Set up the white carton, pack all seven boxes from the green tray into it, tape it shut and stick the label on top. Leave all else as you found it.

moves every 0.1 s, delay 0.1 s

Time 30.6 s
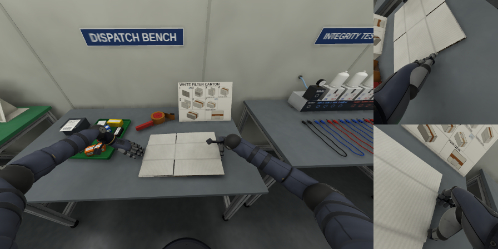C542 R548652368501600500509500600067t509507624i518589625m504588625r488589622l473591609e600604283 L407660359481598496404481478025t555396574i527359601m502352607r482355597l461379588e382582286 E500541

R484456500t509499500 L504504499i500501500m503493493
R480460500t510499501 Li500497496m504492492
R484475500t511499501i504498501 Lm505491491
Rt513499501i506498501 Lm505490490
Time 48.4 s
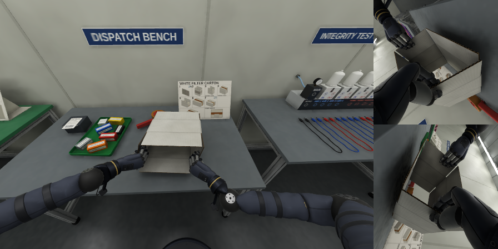C542 R511626338502524597403479507000t516540624i521553624m504553626r488553621l472551609e611598277 L442622344500528596403478507000t516462624i523449625m505448624r488448622l472449610e363575249 E500541

R495469502488498494500 L493469505489498493500
R496471503488498494500 L494471505489498493500
R496473503489498495500 L494473506489497493500
R496474503489497495500 L494475506489497493500
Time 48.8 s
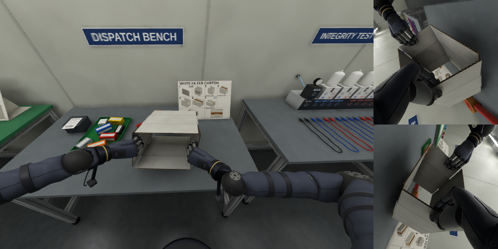C542 R509613339502540592401489507000t516540624i521553624m504553626r488553621l473551609e611584287 L439609345500545590401488506000t516462624i523449625m505448624r488448622l472449610e361563251 E500541

R497476504488497495500e497460519 L495476505489497493500
R498477504488498495500e496458517 L496477505490497493500
R498477505489498495500 L497479505490497493500
R498478505489497495500 L497480506489496494500t504471487i496517492m500504499r501505497l503504498
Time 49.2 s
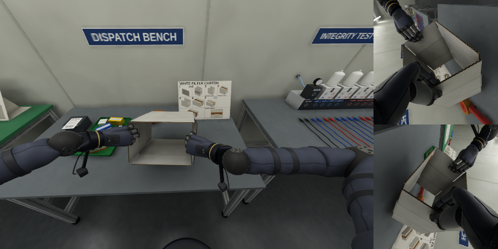C542 R507604340502555583400499503000t516540624i521553624m504553626r488553621l473551609e609567295 L437600348501559581400498503000t516462624i523449625m505448624r488448622l472449610e361561252 E500541

R499480505488496495500 L497481506489496494500
R500481505488496496500 L498483506489496495500
R501482505489497497500 L499484506489496496500
R502483505489499498500 L501484506490497497500t504471486i498516492m500504498r500504498l503502499
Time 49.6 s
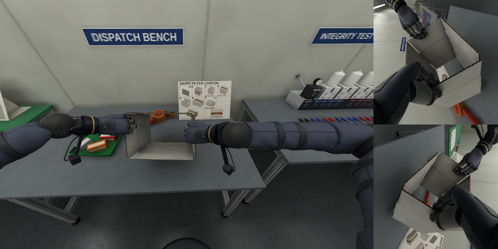C542 R507595342502568573400506497000t516540624i521553625m504553626r488553621l473551609e608552297 L436593350502572569400505498000t515462624i522449625m504448625r488448622l473449610e362560257 E500541

R503484506488500500500 L502485506490498499500
R504484506488500501500 L503487506489499500500e507501521
R505486506489500501500t502526487i499488495m501491495r501496498 L504488506490499500500i500515494l501502499e508502521
R505488507489500500500 L505489506490499500500
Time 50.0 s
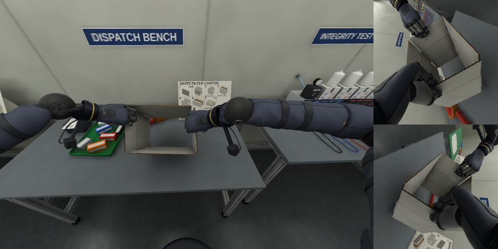C542 R508588345502580560400506494000t516540624i521553625m504553626r488553621l473551609e607544297 L438587352502583556400506495000t515461624i518449625m504448625r487448622l474449610e365560266 E500541

R505488507489500500500 L505490506489499500500
R505489506489500501500 L505491506489499500500
R506490507489501501500 L505492507490499500500
R506489507489501500500 L505491507490499500500t505472487i503515493l500502499
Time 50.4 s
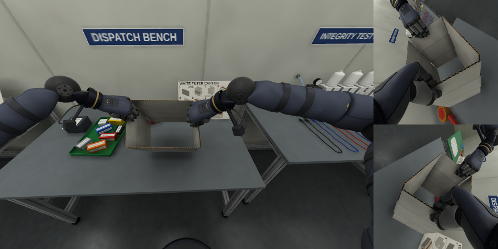C542 R510584347501589545400505492000t516540624i520553625m505553625r488553621l473551609e605543298 L440583354501591541400504493000t515461624i517449625m504448625r487448622l473448610e370559276 E500541

R506487506489500500500 L505489506489498500500
R506485507490500501500 L505488506489498500500
R506486507490501500500 L506488506490499500500
R506488507489501500500e491494505 L506490506490499500500
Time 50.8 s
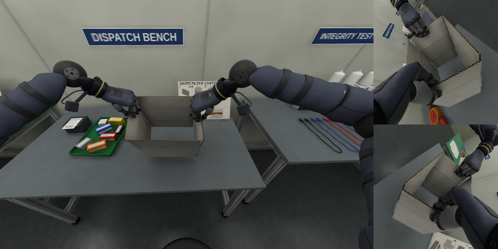C542 R513578350500595530400503491000t516540624i520553625m505553625r488553621l473551609e602542300 L442579356501597525400503492000t515461624i519449625m504448625r487448622l473448609e376557285 E500541

R506489507489500500500 L506491506490499500500i500516493l499502499
R507490506489500500500 L506492505489499500500
R507491506489501500500 L506494505489499500500
R507493507489501500500 L506495505489499500500
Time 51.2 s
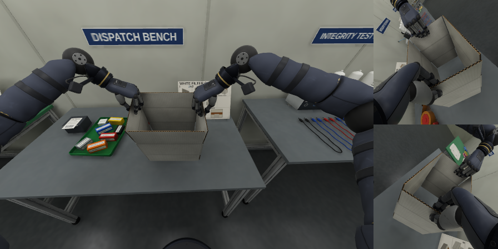C542 R515574352500599513400501491000t516540624i520553625m505553625r488553621l473551609e598541302 L445575358501600509400501491000t517462624i523449625m504448625r487448622l473449609e383554293 E500541

R507494507490500500500 L507496505489499500500e516491515
R507496506490500500500 L507498505490499500500
R508497506489501500500 L507499504490499500500
R506498504491501500500 L505500503492499500500
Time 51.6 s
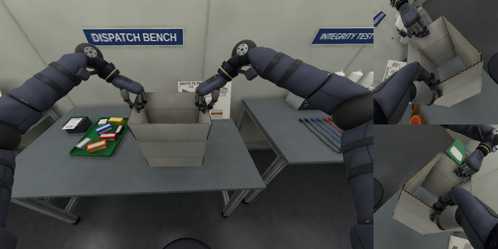C542 R519572354500600496400499490000t516540624i520553625m505553625r488553621l473551609e593542305 L448575360500600492400500490000t517462624i524450625m504448625r487448622l473449609e390552300 E500541

L503499502496499500500
hold
Lt502472487i496516492r501503499
hold
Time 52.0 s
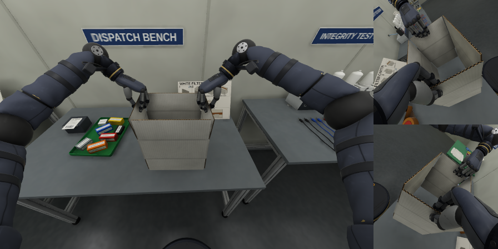C542 R520572355500600491400499490000t516540624i520553625m505553625r488553621l473551609e592542306 L449574360500599487400499490000t517462624i523450625m504448625r487448622l473449609e392552301 E500541

hold
B499500500
R501500500 B492500506
B480500518
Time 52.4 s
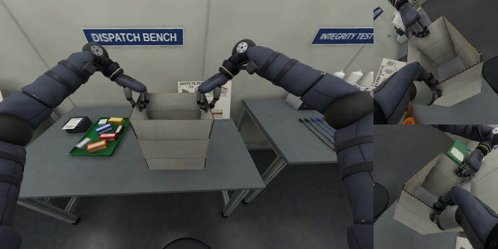C542 R520572355500600491400499490000t516540624i520553625m505553625r488553621l473551609e592542305 L449575360500599487400499490000t516462624i520449625m504448625r488447622l472448609e392552299 E500541

B466499530
R497496493 L496497493 B455498541
B447498547
L498496492 B442497550
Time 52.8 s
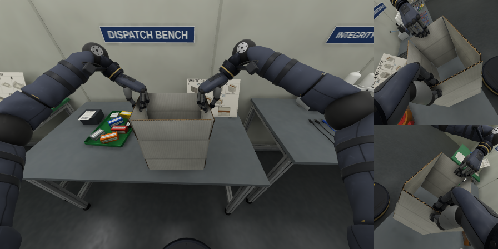C542 R519572354500600490400499490000t516540624i520553625m505553625r488553621l473551609e591542302 L449575359500599486400499490000t516462624i520449625m504448625r488447622l472448609e390551293 E500541

B441497551
R502501502 B444498547
B452498540
B463499533
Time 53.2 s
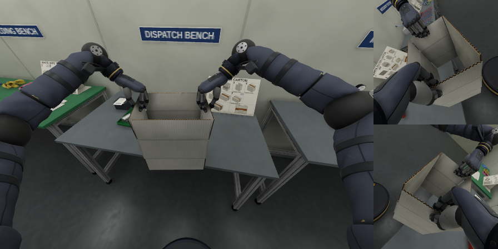C542 R519572355500600491400499490000t516540624i520553625m505553625r488553621l473551609e591542306 L449574360501599487400499490000t516462624i520449625m504448625r488447622l472448609e391552297 E500541

B475499521
R502501502 B489500509
R504502503 L503501504 B502500505
B512500509
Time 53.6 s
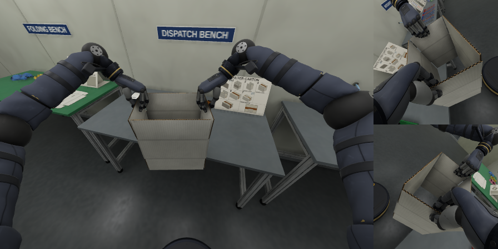C541 R520571355500600491400499490000t516540624i520553625m505553625r488553621l473551609e593542308 L449574360501599488400499490000t516462624i520449625m504448625r488447622l472448609e392552303 E500541

Lt502472487m500505497l499502500 B521500519
R497500501 L496501501499499500500 B529500528
B536501536
B543502543
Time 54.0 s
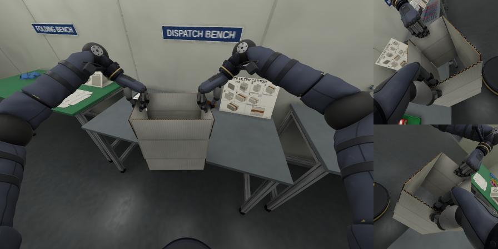C542 R519572355499600491400499490000t516540624i520553625m505553625r488553621l473551609e590542310 L449574360500599487400499490000t515461624i520449625m504448624r488447622l471448610e390552302 E500541

Lr500504498l500503499 B549502547
R500501503 B555502550
B559503555
L498500501500499500500 B563503559
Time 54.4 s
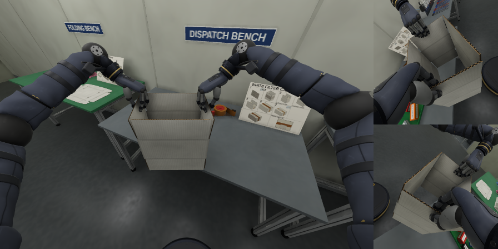C542 R519572355499600491400499490000t516540624i520553625m505553625r488553621l473551609e589542312 L449574360500599487400499490000t515462624i520449625m504448624r487447622l472449610e389552302 E500541

B565504560
R498499500 L498500500 B566504562
B566504561
B565504559
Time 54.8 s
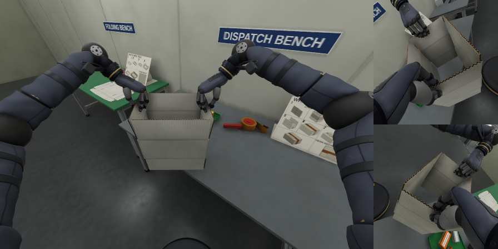C542 R519572355500600491400499490000t516540624i520553625m505553625r488553621l473551609e590542312 L449575360500599487401499490000t515462624i520449625m504448624r487447622l471449610e390552302 E500541

B563504558
B560503555
B556503551
Lt501473488r500503499l501503499 B550503547
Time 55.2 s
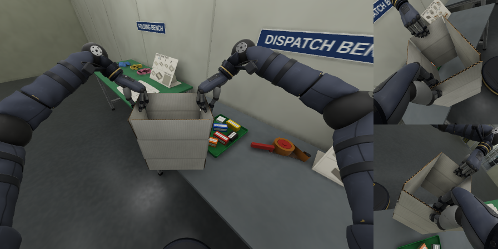C542 R519572355500600491400499490000t516540624i520553625m505553625r488553621l473551609e590542311 L449575360500599487400499490000t515462624i520449625m504448624r487447622l471449610e390552301 E500541

Rt503526488i500489495l500499499 B544502540
B537502532
R502498497 B529501527
Ri500490496l501499500 L501498498 B521501519
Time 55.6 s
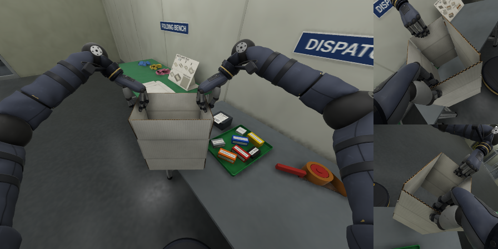C542 R519572355500600490400499490000t516540624i521553625m505553625r488553621l472551609e591542308 L449575360500599486401499490000t515462624i520449625m504448624r487447622l472449609e391552301 E500541

B513501511
R502499497 L502498498
Ri499491496r500497498 B500501497
B499501490
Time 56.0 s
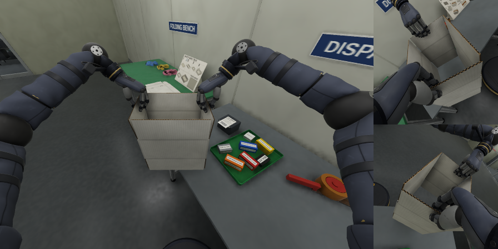C542 R520572355500600491400499490000t516540624i522553625m505553625r488553621l473551609e593542305 L449575360500599486401499490000t515462624i520449625m504448624r487447622l472449610e393552301 E500541

R501499499 B500501483
B500501476
B500501468
R502499500 B500501461
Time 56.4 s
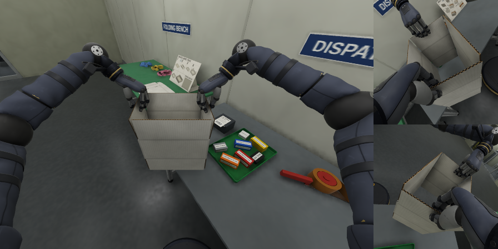C542 R520572355500600491400499490000t516540624i522553625m505553625r488553621l473551609e594542304 L449575360500599487401499490000t515462624i520449625m504448624r487447622l472449610e394552302 E500541

L502499499 B500501455
L502499499 B500501450
R501500499 B500501444
B500501439
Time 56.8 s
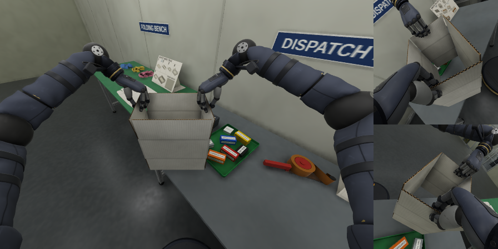C542 R520572355500600491400499490000t516540624i522553625m505553625r488553621l473551609e595542304 L449575360500599487401499490000t515462624i520449625m504448624r487447622l472449609e394552304 E500541

Lm501504498l499503499 B501501435
R502499499 B501501431
L501499500 B500501426
B500501423
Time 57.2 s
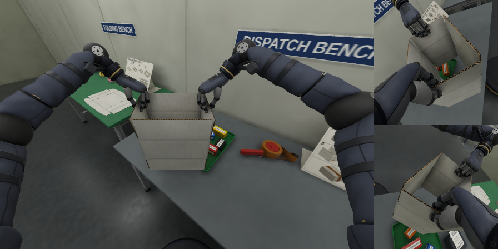C542 R520572355500600491400499490000t516540624i522553625m505553625r488553621l473552609e595542303 L450575360500599487401499490000t515462624i520449625m505448624r487448622l471449609e395552304 E500541

B501501422
B501501420
B501501418
L500499499500500500500 B501501418
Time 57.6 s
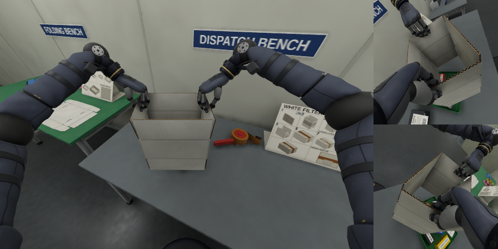C542 R520572355500600491400499490000t516540624i522553625m505553625r488553621l473552609e596542303 L450575360500599487401499490000t515462624i520449625m505448624r487448622l471449609e395552304 E500541

Li499517492l501502499 B501501418
B501501419
B501501420
Li497515493m500504499 B501501422
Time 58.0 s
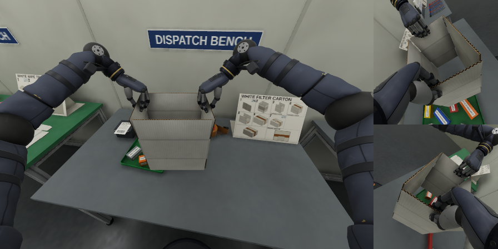C542 R520572355500600491400499490000t516540624i522553625m505553625r488553621l473551609e595542303 L450574360500599487400499491000t515462624i522450625m505448624r487448622l472449609e395552304 E500541

B501501424
B501501428
Lt500472487i494512494m500503498 B501501432
Rt503525489m500490495r500498499l501498499 B501501436
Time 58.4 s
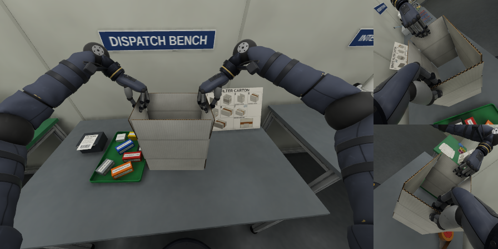C542 R520572355499600491400499491000t516540624i522553625m505553625r488553620l473551609e595542303 L450574360500599487400499490000t515462625i526451625m505448625r487448622l472449609e395552304 E500541

Lt501472487i495514493 B501501441
Li498517492l502503499 B501501446
B501501451
R499499500 L498500500 B501501457
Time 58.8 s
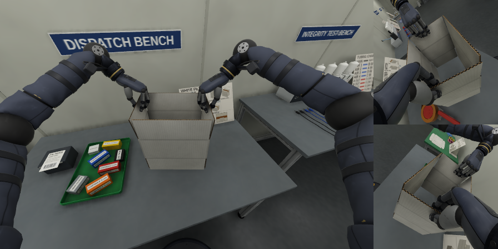C542 R520572355500600491400499490000t516540624i522553625m504553625r487553621l474551609e594542304 L450574360500599487400499491000t514462624i521450625m504448625r487447622l471449609e394552303 E500541

B501501464
B501501471
R499500499 B500501478
B500502484
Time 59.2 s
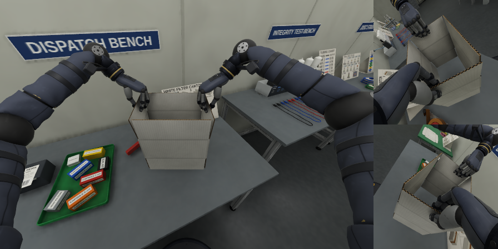C542 R520572355500600491400499490000t516540624i522553625m504553625r487553621l474551609e593542305 L449574360500599487400499491000t514462624i521450625m504448625r487447622l471449609e393552302 E500541

R499499500 L498499498500499500500 B501502492
Lt504473488
R498500500
hold
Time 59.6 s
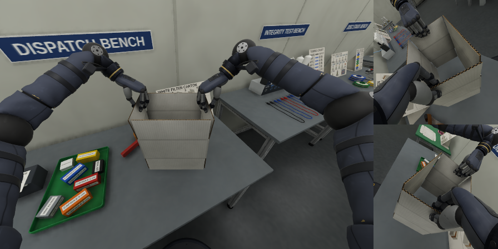C542 R520572355500600491400499490000t516540624i522553625m504553625r487553621l474551609e592542306 L449574360500599487400499490000t514462624i521450625m505448625r487447622l472449609e392552301 E500541

hold
hold
R497516499500500500500 L497516497500498500500 B500500500
R494533499500499500500 L494533495
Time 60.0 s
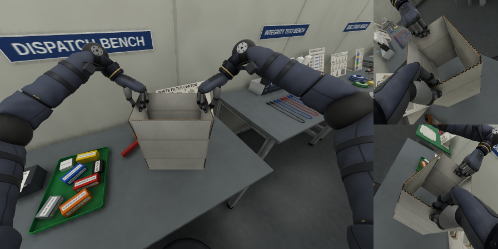C542 R519573355500600491400499490000t516540624i522553625m504553625r487553621l474551609e592544306 L449575360500599487400499490000t514462624i521450625m505448624r487447622l472449609e391553300 E500541

R493540499500498499500t502525488l500499500 L492540495500498500500
R494537499e500515502 L493537496500497500500
R497527498e502511500 L496526496
R500514498e502505499 L499514498
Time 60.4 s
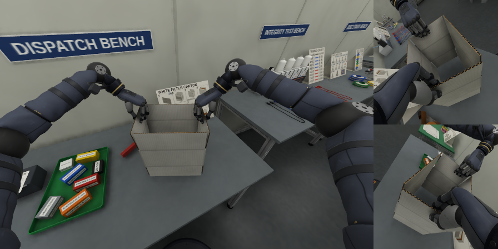C542 R517590354501600491401500488000t516540624i522553625m504553625r487553621l473551609e593551307 L446592358500599486401499487000t514462624i521450625m505448625r487447622l472449610e387561296 E500541

R501505499 L500505499e499503499
Le499497500
hold
hold
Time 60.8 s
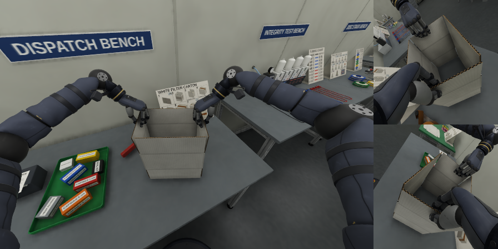C542 R517591354501600491401499488000t516540624i522553625m504553625r487553621l473551609e593550307 L446594358500599487401499487000t514462624i521450625m505448624r487447622l472449610e386560296 E500541

R500499500
hold
R500500499500500500500t501513495i499495498m500495497r500499499 L500500500500500500500t502485495i499509496m500502499r500501500l501502499
Rt500501500i500499500m500499500r500499500l501500500 Lt500499500i500501500m500501500r500501500l500501500
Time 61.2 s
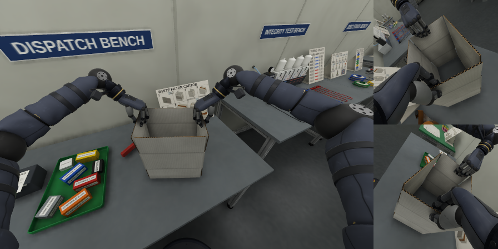C542 R516591354500600491401499488000t516540624i522554625m504553625r487553620l473551609e593550307 L446593358500599487401499488000t514462624i521450625m504448625r487447622l472449609e386560296 E500541

Rt500499500i500501500m500501500r500502500l500502500 Lt500501500i500498500m500498500r500498500l500498500
Rt500498500i500503500m500503500r500503500 Lt500502500i500496500m500497500r500497500
R501499500t500497500i500504500m500504500r500504500l499504500 Lt500503499i500496500m500496500r500496500l500497500
Rt500492500i500508500m500509500r500508500l499510500 Lt500507499i500490499m500492500r500491500l500487500
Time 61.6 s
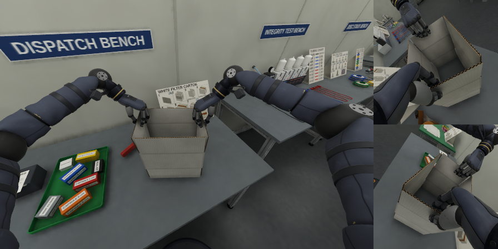C542 R517591354501600491401499488004t516537624i523557625m504557626r487556621l473554609e593550307 L446593358500599487401499487005t514465625i521446625m504445625r487444622l472446610e386560296 E500541

Rt499485500i500516500m500511499r500512501l499518500 Lt501514499i500488499m500485500r501485500l501476499
Rt499478500i499520500m500520499r500522501l500523501 Lt501520500i500478500m500482500r501483500l502474499
Rt499475500i499525500m500523500r500525501l500527500 Lt501524501i500474501m500474501r501480500l499477499
Rt500480500i499519500r500519500 Lt500519501i500477501r500479499l500483498
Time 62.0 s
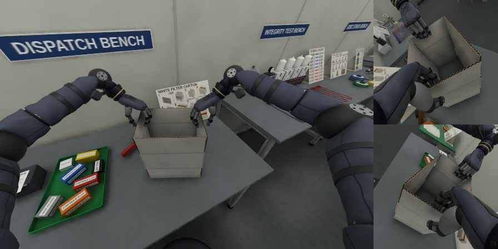C542 R517591354501600491401499488049t515514625i522580625m504578625r487579622l472582611e593550307 L446593358500599487401499487049t515486625i521422626m504423625r487424622l472416609e386560296 E500541

Rm500513500r500512500l501508498 Lt500511500m500487500l500491499
Rl500504499
hold
Lm500499500
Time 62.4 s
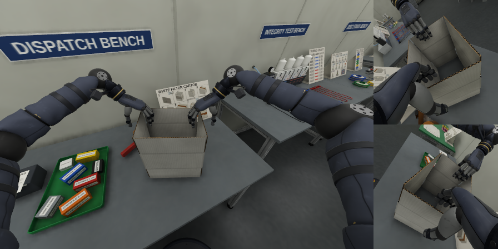C542 R517591354501600491401499488073t515503625i521591625m504591625r487591622l473590609e593550307 L446593358500599487401499487072t515497625i521409626m504410625r487409621l472407608e386560296 E500541

hold
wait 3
R500489498501500500500 L499489498501500500500
R500470495502500500500 L498471495504501499500
R509465493503500501500 L489464493505501498500
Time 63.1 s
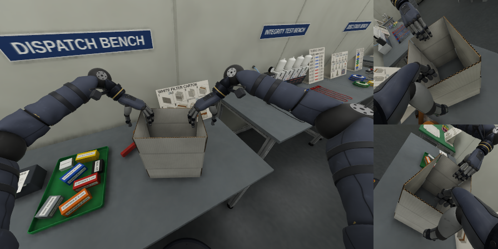C542 R517587353500600492401499488073t515503625i521591625m504591625r487591622l473591609e593548306 L446590357500599488401499487073t515497625i521409626m504410625r487409621l472407608e385558295 E500541

R525477494503502503500 L475472494505502497500
R535494497502503505500e531503481 L467489494505503495500
R537509499502503506500e531509480 L467506492504503494500
R531523500502504507500e529517479 L472522485504504494500
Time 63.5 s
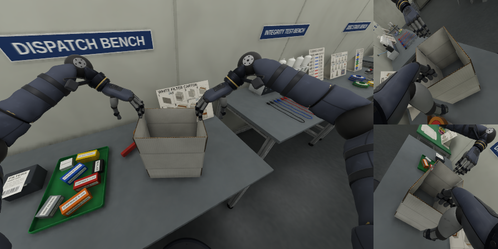C542 R528581352495600496401495491073t515503625i521591625m504591625r487591622l473591609e605549299 L435582355506600496401506491073t515497625i521409626m504409625r487409621l472407608e378559288 E500541

R521536499501504507500e523523482 L479533478504504494500
R512532499501503505500 L488528480503503495500
R505515500 L495513490501501498500
R501503501
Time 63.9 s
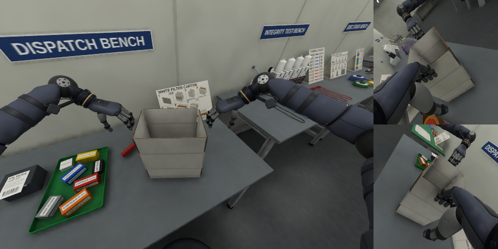C542 R536593352486599499401486496073t515503625i521591625m504591625r487591622l473591609e612556293 L427593347514599501401514496073t515497625i521409626m504409625r487409621l472407608e371563277 E500541

hold
R500500500
R488500500 L511501501
R467500500 L530502502500499500500
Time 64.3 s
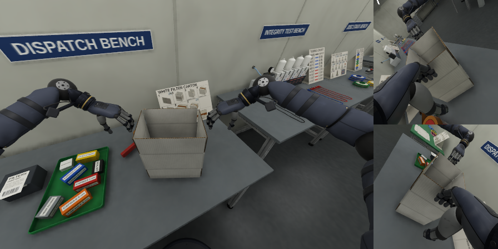C542 R535593352486599499401486496073t515503625i521591625m504591625r487591622l473591609e611556294 L428593347514599501401514496073t515497625i521409626m504409625r487409621l472407608e371564278 E500541

R456505500 L540506504
R460512500e481503515 L538512503
R468519498e485506511 L532519502
R476525498m500504500e488509508 L524525501m500497500
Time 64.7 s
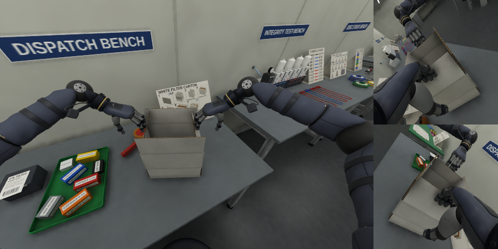C542 R518596352486599499401486496071t515503625i522588625m504589625r487591622l473591609e603558301 L443597349514599501401514495071t515497625i521411626m504411625r487409621l472407608e376566284 E500541

R484530499m500501500e492511505 L517529500i500497499
R491531500e494511503 L510532501e503509503
R497531501500500497500i499503500 L503532501499500504500i500497499e502507501
R502529501501500493500i500501500 L497529501500500507500i500499500e503506502
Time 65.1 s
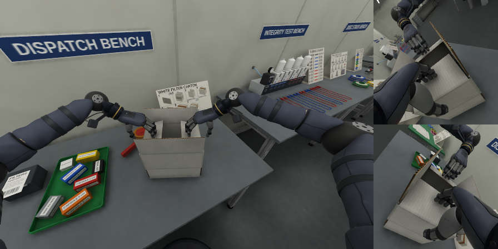C542 R512607352486599499401486496073t515503625i521591625m504592625r487591622l473591609e600562303 L450608349514599501401514495073t515497625i521409625m505408625r487409621l472407608e377570285 E500541

R507528500501500491500 L493528500500500508500m499502501e501504500
R511524500500500492500i500499500m500498501 L489524499499500508500i500501501
R516522501500500493500 L484521499499500507500
R523520502500500495500m500497501 L478519499499500505500i500502500m500502500
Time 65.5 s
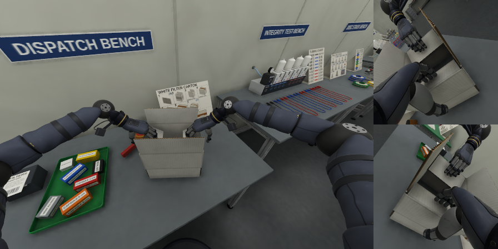C542 R515618352496600500400496496074t515503625i521592625m504592625r487591622l473591608e599563303 L447618349504600500400504496074t515497625i521408625m504408625r487409621l472407608e378571285 E500541

R522515502500500497500 L478515499m500503500
R515508501i500497500m501496500 L485510500500500502500i500503500
R508504501 L492505500
Lm500503500
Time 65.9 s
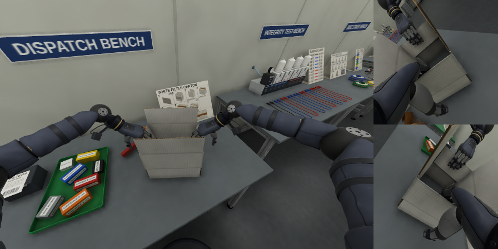C542 R521622352499600501400499495074t515503625i521592625m504592626r487592622l472592608e601565302 L440622349501600501400501496074t515497625i521408625m504408625r487409621l472406608e376572283 E500541

R499499500499500500500i500497501 L500499501499499500500i500503500r500500501
R491491499499500502500m500496500 L509492501499499498500
R483485499499500504500 L516485501500499496500i500503500m500503500
R481482499500501504500 L519482501501499496500
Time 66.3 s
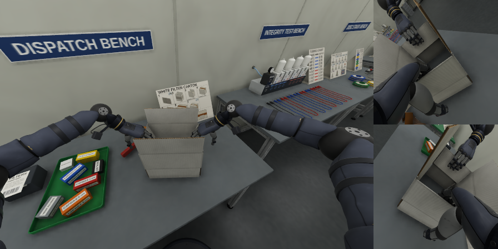C542 R518620352497600500400497495073t515503625i521591626m504590626r487591622l473592608e600564302 L444620348503600500400503496073t515497625i521409625m504409625r487409622l472407608e377572284 E500541

R486474499500501503500e497488503 L515474501500500497500
R494461500m500499499e498480503 L507461501i500501501
R499452500i500501500m500501500e500477502 L501452500i500499500
R500449499m500502500e500477501 L500449499m500498500e499480503
